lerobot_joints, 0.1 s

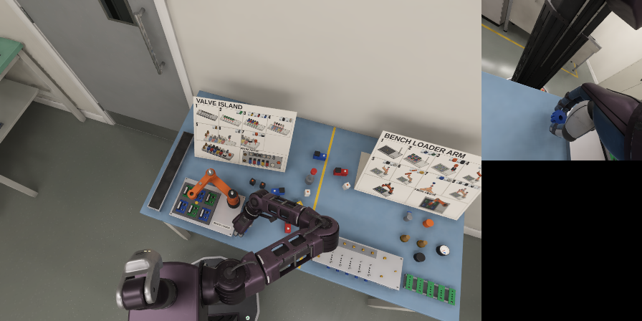R joints 68 70 -102 118 107 -62 -94, 275 -204 858, 0 0 -100, -64 77 0, 20, tips 13 21 104, 20 53 105, 5 55 105, -8 34 49, -18 33 44. Torso joints 701. Base. Camera 35 -217 2076, 41 1 -91, -6 -100 -3
{"j1.pos": 67.8, "j2.pos": 69.9, "j3.pos": -102.3, "j4.pos": 118.5, "j5.pos": 106.7, "j6.pos": -61.8, "j7.pos": -94.0, "grip.pos": 25, "thumb_x.pos": 12.5, "thumb_y.pos": 21.1, "thumb_z.pos": 104.1, "index_x.pos": 19.6, "index_y.pos": 53.0, "index_z.pos": 105.4, "middle_x.pos": 4.8, "middle_y.pos": 54.7, "middle_z.pos": 104.9, "ring_x.pos": -8.0, "ring_y.pos": 33.6, "ring_z.pos": 49.1, "little_x.pos": -17.9, "little_y.pos": 33.2, "little_z.pos": 44.3, "t1.pos": 701.2, "forward.pos": 0.0, "left.pos": 0.0, "turn_left.pos": 0.0}

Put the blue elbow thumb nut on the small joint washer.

{"j1.pos": 72.7, "j2.pos": 71.9, "j3.pos": -98.3, "j4.pos": 122.4, "j5.pos": 110.4, "j6.pos": -67.1, "j7.pos": -89.1, "grip.pos": 7, "thumb_x.pos": 14.0, "thumb_y.pos": 41.5, "thumb_z.pos": 97.4, "index_x.pos": 17.9, "index_y.pos": 41.4, "index_z.pos": 101.5, "middle_x.pos": 4.5, "middle_y.pos": 44.1, "middle_z.pos": 100.8, "ring_x.pos": -8.0, "ring_y.pos": 34.4, "ring_z.pos": 47.8, "little_x.pos": -17.8, "little_y.pos": 34.0, "little_z.pos": 43.8, "t1.pos": 701.2, "forward.pos": -0.1, "left.pos": 0.0, "turn_left.pos": 0.0}
